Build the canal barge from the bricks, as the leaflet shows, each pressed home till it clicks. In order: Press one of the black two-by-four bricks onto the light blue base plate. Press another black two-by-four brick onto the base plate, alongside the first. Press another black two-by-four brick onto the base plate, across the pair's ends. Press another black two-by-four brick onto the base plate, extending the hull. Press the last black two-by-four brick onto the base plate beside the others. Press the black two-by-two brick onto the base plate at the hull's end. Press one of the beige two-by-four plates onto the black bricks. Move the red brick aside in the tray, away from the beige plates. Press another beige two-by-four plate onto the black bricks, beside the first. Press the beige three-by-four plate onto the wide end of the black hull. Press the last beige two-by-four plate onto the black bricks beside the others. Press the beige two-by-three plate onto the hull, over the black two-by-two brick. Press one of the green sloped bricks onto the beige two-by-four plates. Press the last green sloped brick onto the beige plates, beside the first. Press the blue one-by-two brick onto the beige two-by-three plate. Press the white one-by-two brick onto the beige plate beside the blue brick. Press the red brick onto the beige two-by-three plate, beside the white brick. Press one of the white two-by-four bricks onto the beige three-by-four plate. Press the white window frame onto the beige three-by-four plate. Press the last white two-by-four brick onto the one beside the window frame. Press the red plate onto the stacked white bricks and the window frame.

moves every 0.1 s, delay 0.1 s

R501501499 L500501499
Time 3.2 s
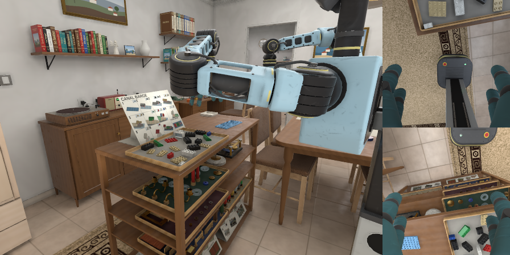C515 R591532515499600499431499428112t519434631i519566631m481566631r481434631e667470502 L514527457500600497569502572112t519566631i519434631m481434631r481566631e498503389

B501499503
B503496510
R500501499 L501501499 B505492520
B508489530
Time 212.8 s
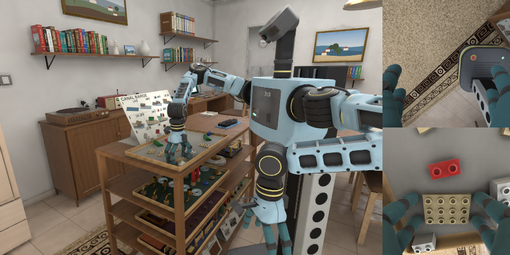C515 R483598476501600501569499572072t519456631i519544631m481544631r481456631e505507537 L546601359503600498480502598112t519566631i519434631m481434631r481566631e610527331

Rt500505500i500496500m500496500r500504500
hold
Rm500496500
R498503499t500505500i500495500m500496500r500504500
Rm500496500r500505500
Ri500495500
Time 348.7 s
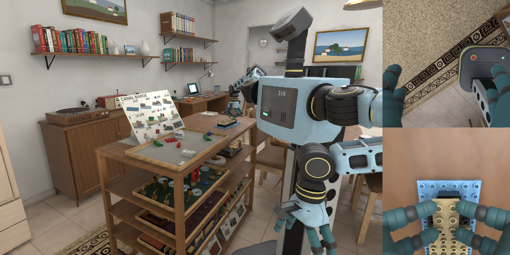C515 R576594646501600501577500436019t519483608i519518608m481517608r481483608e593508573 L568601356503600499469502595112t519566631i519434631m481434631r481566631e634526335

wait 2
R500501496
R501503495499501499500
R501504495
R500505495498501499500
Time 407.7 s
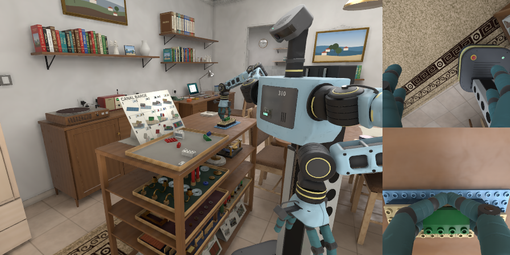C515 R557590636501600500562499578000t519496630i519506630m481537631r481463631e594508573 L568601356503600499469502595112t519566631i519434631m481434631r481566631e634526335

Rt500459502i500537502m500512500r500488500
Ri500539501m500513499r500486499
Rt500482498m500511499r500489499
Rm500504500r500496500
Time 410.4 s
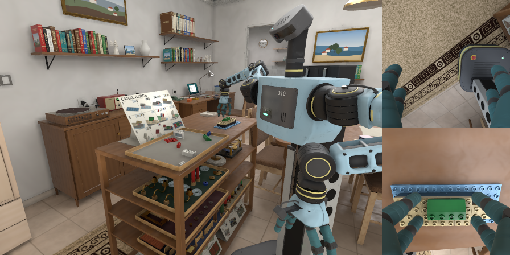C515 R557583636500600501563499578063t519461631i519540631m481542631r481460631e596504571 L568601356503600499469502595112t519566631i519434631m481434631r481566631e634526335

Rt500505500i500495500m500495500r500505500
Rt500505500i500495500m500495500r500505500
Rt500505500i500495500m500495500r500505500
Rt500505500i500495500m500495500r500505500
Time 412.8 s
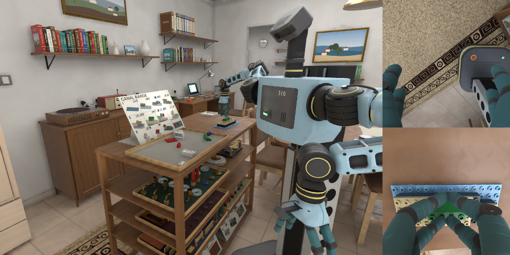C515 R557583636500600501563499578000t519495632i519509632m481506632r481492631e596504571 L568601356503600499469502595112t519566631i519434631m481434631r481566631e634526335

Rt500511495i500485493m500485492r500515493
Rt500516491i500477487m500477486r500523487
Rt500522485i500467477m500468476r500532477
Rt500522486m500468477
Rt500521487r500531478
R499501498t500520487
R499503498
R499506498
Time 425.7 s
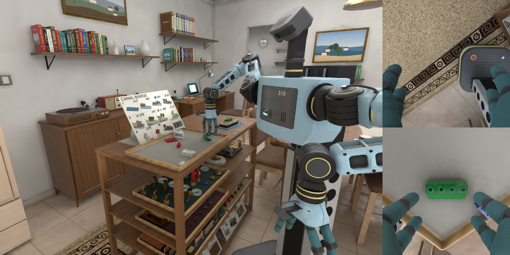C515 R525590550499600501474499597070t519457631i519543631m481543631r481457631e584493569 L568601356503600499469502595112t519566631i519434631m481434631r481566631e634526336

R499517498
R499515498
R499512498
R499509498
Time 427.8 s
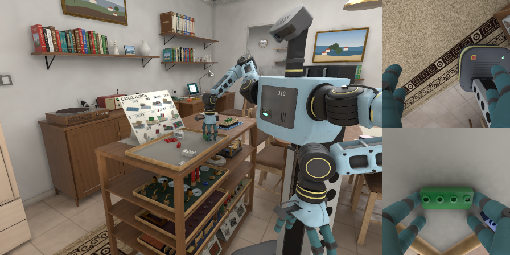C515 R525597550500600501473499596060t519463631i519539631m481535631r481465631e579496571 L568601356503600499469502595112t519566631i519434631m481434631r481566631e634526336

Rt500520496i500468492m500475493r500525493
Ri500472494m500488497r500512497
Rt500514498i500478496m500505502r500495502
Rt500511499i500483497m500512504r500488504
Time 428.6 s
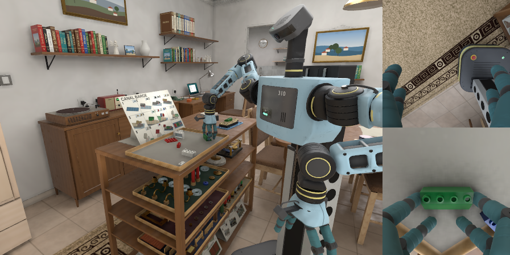C515 R525597550500600501474499596059t519463631i519538631m481523630r481477630e579495571 L568600356503600499469502595112t519566631i519434631m481434631r481566631e634526336

R499470498t500505500i500493500m500505501r500495501e511471496 L499471498e505472502
R499469498e511469496 L499470498e505471502
R499471498t500504500m500503500e509470497 L499472498e505471502
R499473498t500505500m500501500r500499500e508470498 L499474498e504471502
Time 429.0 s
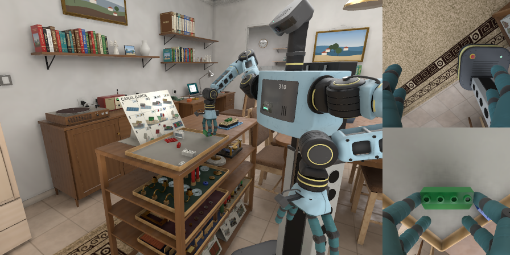C515 R525589550500600501474499596060t519463631i519539631m481530631r481470631e580489571 L568592356503600499469502595112t519566631i519434631m481434631r481566631e635519336

R498476498i500491499m500499499r500501499e505470499 L499477499e503471501
R498483498t500506499i500489499m500497499r500502499e503475499 L499484499e502475501
Rt500507499r500503499
Rm500498500r500502500
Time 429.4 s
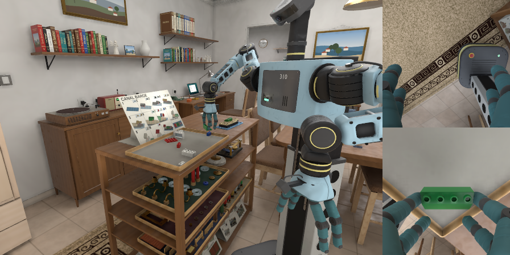C515 R524581550500600501473499596059t519464631i519539631m481530630r481470631e579480572 L568584356503600498469502595112t519566631i519434631m481434631r481566631e635511336

Rt500506499r500501500
Ri500491499m500501500r500499500
Rt500505500r500498501
Rt500504500i500492499m500503500r500497500
Ri500493499
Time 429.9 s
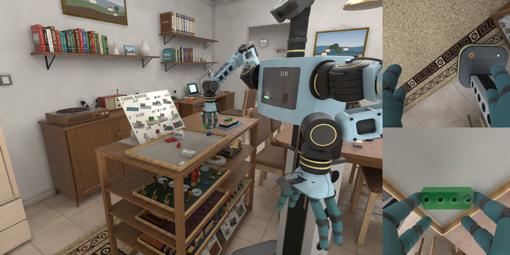C515 R524580550500600501473499596059t519464631i519539631m481529630r481471630e579479572 L568583356503600499469502595112t519566631i519434631m481434631r481566631e634509336

R499501500i500493500r500498500
R498501503t500506499i500490499m500498500r500502500
R498500510500502500500t500508499i500487499m500496500r500504500
R497499517500504500500i500486499m500495500r500506500
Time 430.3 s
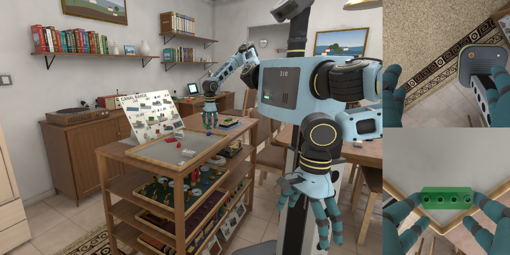C515 R524580550500600501474499596060t519463631i519539631m481531630r481469631e579479572 L568583356503600499469502595112t519566631i519434631m481434631r481566631e634509336

R498498526501507500500i500487499m500497500r500503500
R499497535501510500500t500506500i500489499m500500501r500500499
R503497544501513500500t500505500i500491499m500502500r500497500
R509497551500516500500i500492500m500504500r500496500
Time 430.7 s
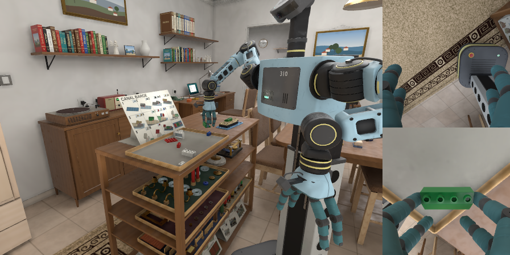C515 R524579558500600501479499598059t519464631i519539631m481527630r481473630e581478571 L568583356503600499469502595112t519566631i519434631m481434631r481566631e634509336

R516496555501519500500t500505500i500493500
R522495556501520500500r500497501
R528495555501521500500e527501492
R532497552501521500500t500505499i500490499m500499500r500501500
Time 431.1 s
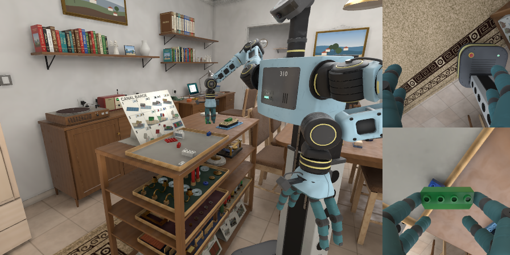C515 R528578575500600501498499600060t519464631i519539631m481531631r481470631e587476568 L568583356503600499469502595112t519566631i519434631m481434631r481566631e634509336

R537498549501521500500t500506499i500489499m500497500r500503499
R541499547501521499500t500507499i500488499r500504499e519500492
R544499545500521499500e501486491
R545499544501522499500t500506500i500490499m500499500r500501500e490481491
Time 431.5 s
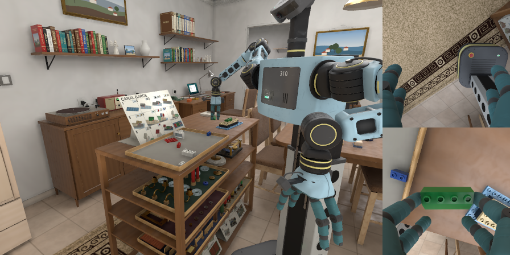C515 R540577593500600501524499597059t519464631i519539631m481529631r481471630e595475565 L568583356503600499469502595112t519566631i519434631m481434631r481566631e634509336

R545499543501522500500t500505500i500491499m500502500r500498500e489485495
R546501542502521500500t500504500i500492500r500497501
R548503541501520500500i500493500m500503501
R550505538501519499500r500497501e503511507
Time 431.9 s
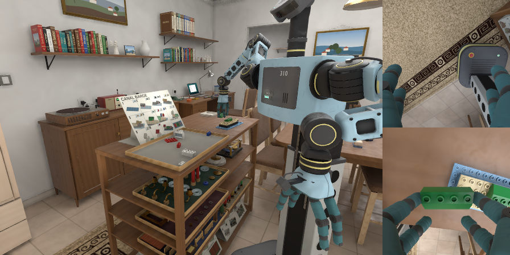C515 R553577606500600500543500590059t519463631i519539631m481529631r481471630e592470563 L568583356503600499469502595112t519566631i519434631m481434631r481566631e634509335

R547508534501517499500i500492500m500501500r500499500e497512510
R543511529501514499500t500506499i500490499m500498499r500502499e494514512
R532516522501510499500i500489499m500497499e492517514
R522521514r500503500
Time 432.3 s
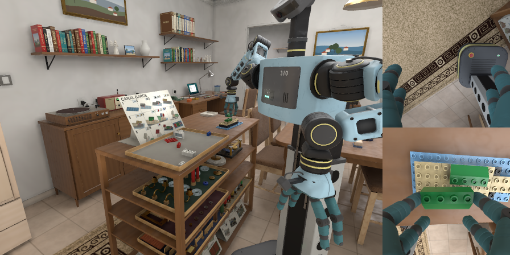C515 R568579618500600500560500580059t519464631i519539631m481531631r481469631e592472564 L568583356503600499469502595112t519566631i519434631m481434631r481566631e634509335

R512522507501503499500r500501500
R505518502i500491499m500501500
R502512499t500505500i500492499r500498500
R500506498501500500500t500504500m500502500
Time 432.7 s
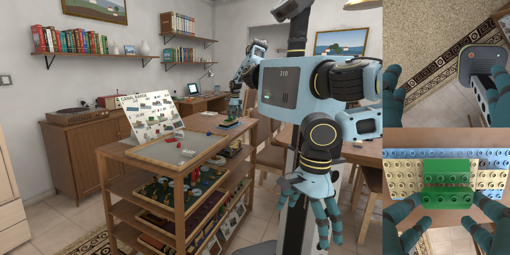C515 R573585622501600500564499577059t519464631i519539631m481529630r481471631e590476567 L568583356503600499469502595112t519566631i519434631m481434631r481566631e634509335

Ri500493499m500503500r500497500
R499501498i500493500
Rt500506499i500491499m500499500r500501500
Rt500507499i500488499m500496500r500504500
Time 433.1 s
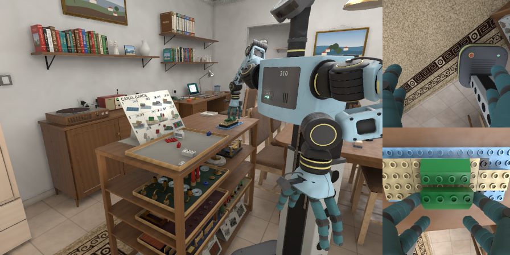C515 R574587622501600501564499577060t519463631i519539631m481531630r481469630e590476568 L568583356503600499469502595112t519566631i519434631m481434631r481566631e634509335

Rt500508500i500486499m500494500r500506500
Ri500487499m500496500r500504500
Rt500506500i500489499m500499500r500501500
R499499498i500491499m500502500r500497500
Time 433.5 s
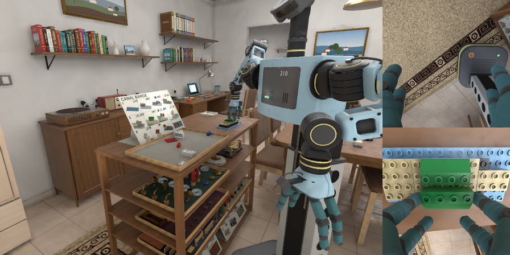C515 R574587622501600501564499577059t519464631i519538631m481527630r481473631e590477568 L568583356503600499469502595112t519566631i519434631m481434631r481566631e634509335

Rt500505499i500492499m500504500r500496500
Rr500496500
Rt500504500i500493500m500503501
Rm500503501r500498501
Rt500505500i500492500m500501500r500499500
Rt500506500i500490500m500498500r500502500
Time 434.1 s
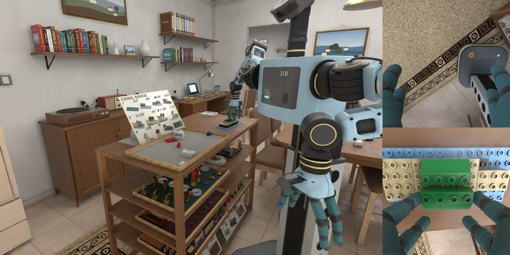C515 R574587622501600501564499577060t519463631i519539631m481532631r481469631e590476568 L568583356503600499469502595112t519566631i519434631m481434631r481566631e634509335

Rt500508499i500487499m500495499r500505499
R498501498
R497503498i500488499r500503500
R496504498t500506499i500490499m500501500r500499500
R497505498t500505499i500491499m500502500r500497500
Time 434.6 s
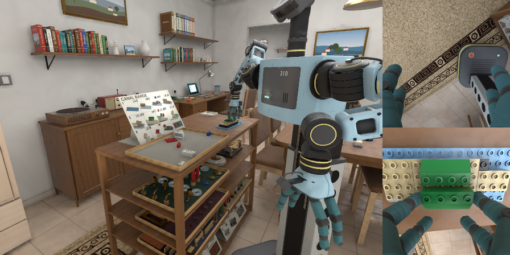C515 R574587622500600501564499577059t519464631i519539631m481527630r481473630e590477568 L568583356503600499469502595112t519566631i519434631m481434631r481566631e634509335

R497505498i500492499m500503500r500496500
R498504497t500504500i500493500m500503501
R498504497m500503501r500497501
R499504497
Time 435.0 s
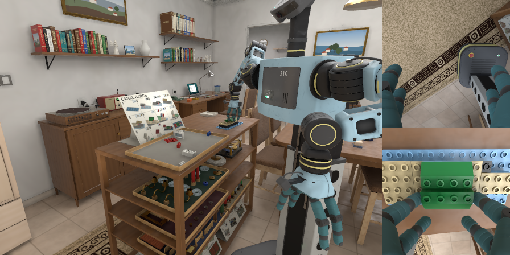C515 R573589622501600501564499577059t519464631i519539631m481530630r481470630e589478569 L568583356503600499469502595112t519566631i519434631m481434631r481566631e634509335

Rt500506500i500490499m500499500r500501500
R499502498t500507499i500488498m500496499r500504499
Rt500508499i500487498m500495499r500506499
Ri500488499r500504499
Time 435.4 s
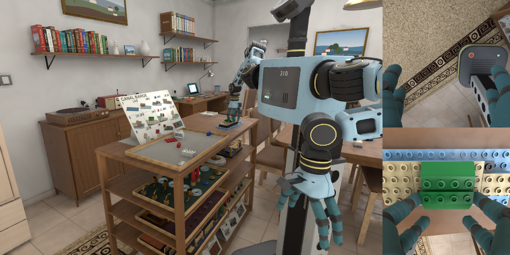C515 R573589622500600501564499577059t519463631i519539631m481530631r481469631e589478569 L568583356503600499469502595112t519566631i519434631m481434631r481566631e634509335

R499501498t500506499i500490499m500499500r500501500
Rt500505500i500491500m500502501r500498501
Ri500492500m500503501r500497501
Rt500504500i500493500m500504500r500496501
hold
Ri500493500m500503500r500497500
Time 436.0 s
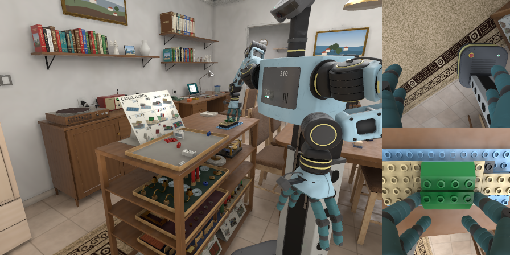C515 R573590622500600501564499577059t519464631i519539631m481530631r481470631e589478569 L568583356503600499469502595112t519566631i519434631m481434631r481566631e634509335

R499500499m500501500r500499500
Rt500506500i500490500m500498500r500502500
R500500500t500507499i500488499m500496499r500504499
Ri500487499m500495499r500505499
Ri500488498r500503499
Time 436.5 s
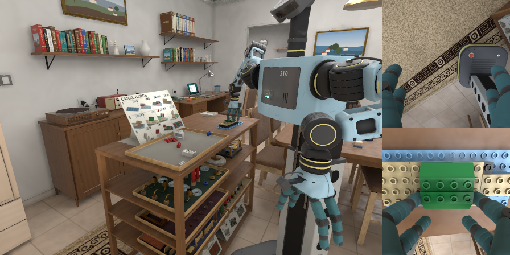C515 R573590622500600501564499577059t519464631i519539631m481529630r481471631e589478569 L568583356503600499469502595112t519566631i519434631m481434631r481566631e634509335

Rt500506500i500490499m500500501r500501500
Ri500491500m500502501r500498501
Rt500505500i500492500m500503501r500497501
Ri500493499m500503500r500497500
Rt500504500m500503500r500497500
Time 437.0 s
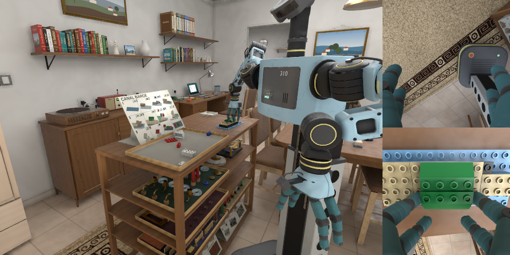C515 R573590622500600501564499577059t519463631i519539631m481530631r481470631e589478569 L568583356503600499469502595112t519566631i519434631m481434631r481566631e634509335

hold
Rt500503500i500495500m500501500r500499500
Rt500501500i500499500m500499500r500501500
Rt500499500i500502500m500501500r500499500
Rt500497500i500504500m500503500r500497500
Rt500495500i500505500m500506500r500494500
Rt500490499i500509500m500514500r500486500
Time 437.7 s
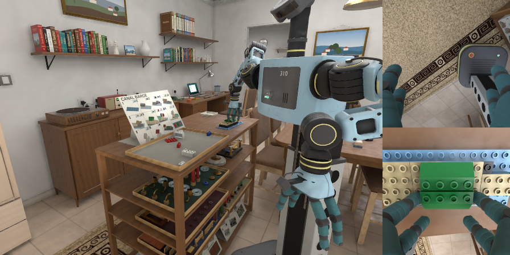C515 R573590622500600501564499577064t519461631i519541631m481532631r481467631e589478569 L568583356503600499469502595112t519566631i519434631m481434631r481566631e634509335

Rt500494500i500504500
hold
Ri500499500
hold
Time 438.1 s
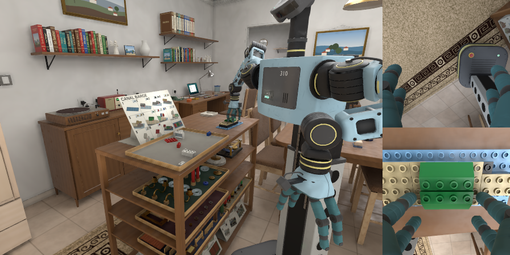C515 R573590622500600501564499577076t519454631i519546631m481545631r481455631e589478569 L568583356503600499469502595112t519566631i519434631m481434631r481566631e634509335

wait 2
R499497498
R499493498
R499488498
R498485498
R499486498499500500500
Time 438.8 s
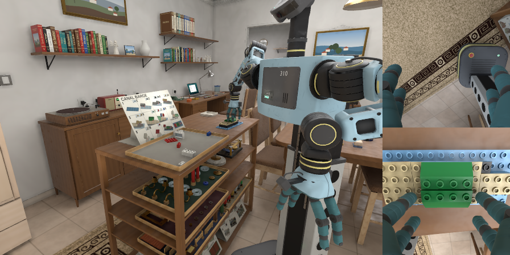C515 R573588622501600501564499577076t519454631i519546631m481545631r481455631e589477569 L568583356503600498469502595112t519566631i519434631m481434631r481566631e634509335

R500488498
hold
R500496498
hold
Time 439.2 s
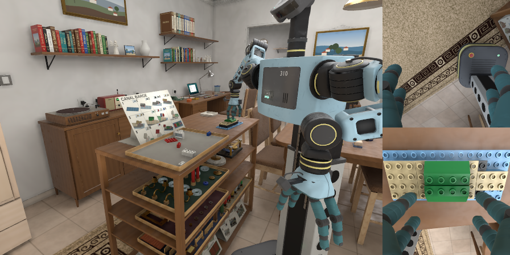C515 R573584622501600500564499577076t519454631i519546631m481545631r481455631e590475567 L568583356503600499469502595112t519566631i519434631m481434631r481566631e634509335

Rt500504500i500495500m500495500r500506500
hold
Rt500504500i500495500m500495500
Rt500504500i500495500m500495500r500505500
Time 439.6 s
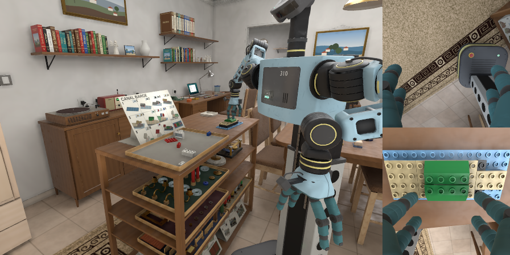C515 R573584622501600500564500577069t519457631i519542631m481542631r481459631e590475567 L568583356503600499469502595112t519566631i519434631m481434631r481566631e634509335

Rt500504500i500495500m500495500r500505500
Rt500504500i500495500m500495500r500505500
Rt500504500i500495500m500495500r500505500
Rt500505500i500495500m500495500r500505500
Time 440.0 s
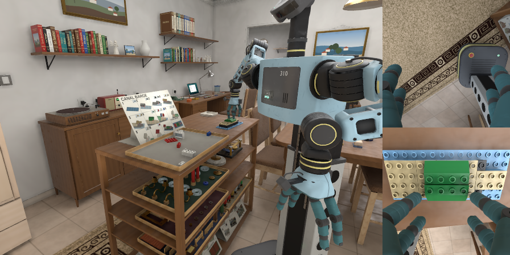C515 R573584622501600500564500577061t519461631i519538631m481537631r481463631e590475567 L568583356503600499469502595112t519566631i519434631m481434631r481566631e634509335

Rt500505500i500495500m500495500r500505500
Rt500505500i500495500m500495500r500505500
Rt500505500i500495500m500495500r500505500
Rt500505500i500495500m500495500r500505500
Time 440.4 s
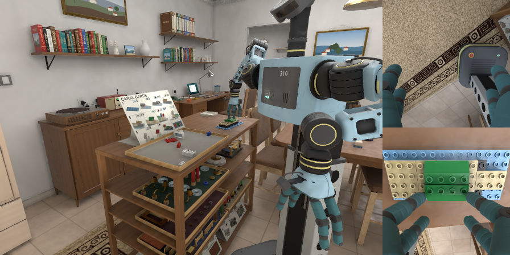C515 R573584622501600500564500577050t519467631i519533631m481532631r481468631e590475567 L568583356503600499469502595112t519566631i519434631m481434631r481566631e634509335

Rt500506500i500495500m500495500r500505500
Rt500506500i500495500m500495500r500505500
Rt500506500i500495500m500495500r500505500
Rt500506500i500495500m500495500r500505500
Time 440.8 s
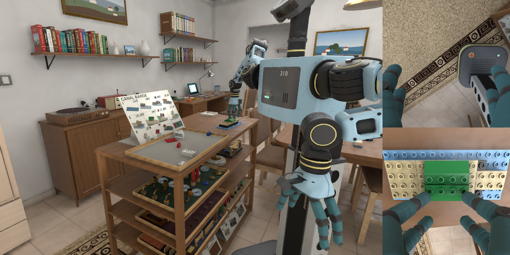C515 R573584622501600500564500577036t519474632i519527631m481526631r481475631e590475567 L568583356503600499469502595112t519566631i519434631m481434631r481566631e634509335

Rt500506500i500494500m500495500r500505500
Rt500506500i500495500m500495500r500505500
Rt500506500i500495500m500495500r500505500
Rt500506500i500495500m500495500r500505500
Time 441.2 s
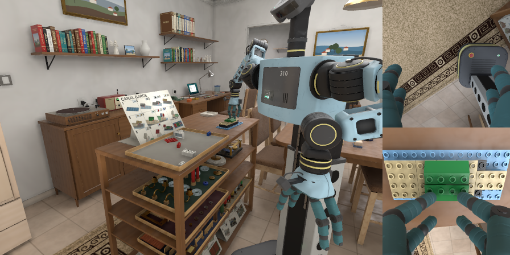C515 R573584622501600500564500577024t519481632i519521631m481521631r481479631e590475567 L568583356503600499469502595112t519566631i519434631m481434631r481566631e634509335

Rt500506500i500495500m500495500r500505500
Rt500506500i500495500m500495500r500505500
Rt500506500i500495500m500495500r500505500
Rt500506500i500495500m500495500r500505500
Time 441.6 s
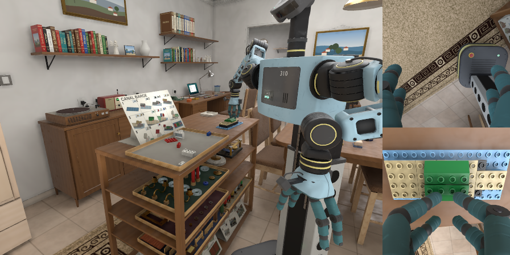C515 R573584622501600500564500577012t519488632i519516631m481516631r481485631e590475567 L568583356503600499469502595112t519566631i519434631m481434631r481566631e634509335

Rt500506500i500495500m500495500r500505500
Ri500495500m500495500r500505500
Ri500495500m500495500r500505500
Ri500494500m500495500r500505500
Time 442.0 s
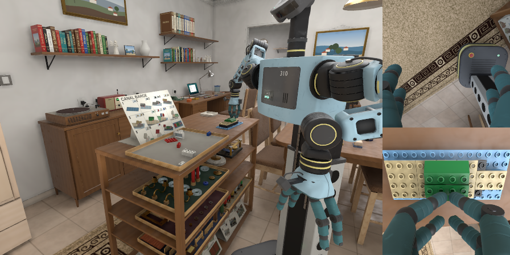C515 R573584622501600500564500577000t519495632i519510631m481510631r481491631e590475567 L568583356503600499469502595112t519566631i519434631m481434631r481566631e634509335

Rt500502499i500498499m500499500r500501500
Rt500507496i500490495m500491496r500509496
Rt500514493i500480489m500481490r500519490
Rt500521487i500469479m500470480r500530480
Rt500522486i500467477m500469478r500531478
Rr500530478
